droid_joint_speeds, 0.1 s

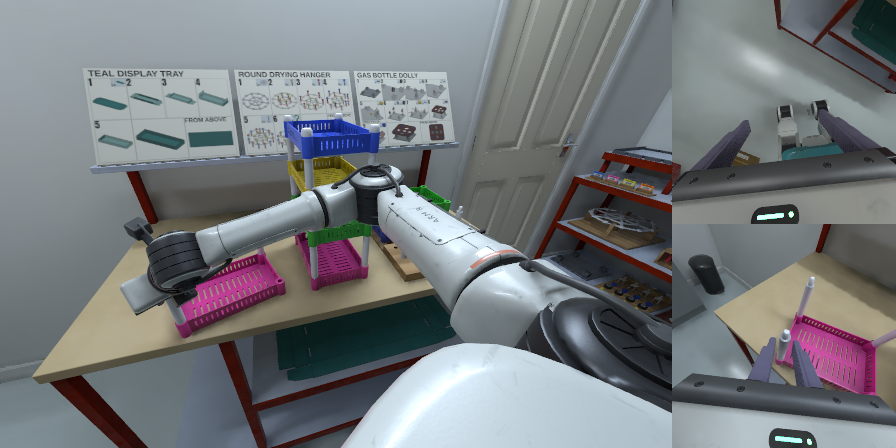R joints 93 35 -99 102 -134 68 79, 635 -139 144, 71 0 -70, 0 -100 0, 30. L joints 101 36 -71 130 -66 103 -82, 281 117 232, 0 0 -100, 0 -100 0, 128. Torso joints 354. Base. Head -51 30. Camera 127 -70 528, 55 -67 -50, -77 -63 0

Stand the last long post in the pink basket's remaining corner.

[0.21, 0.34, 0.15, 0.59, 0.23, 0.34, 0.04, 0.76, 0.01, -0.01, 0.00, 0.01, 0.01, 0.00, 0.02, 0.00, 0.000, 0.000, 0.000, 0.00, 0.00, 0.00]
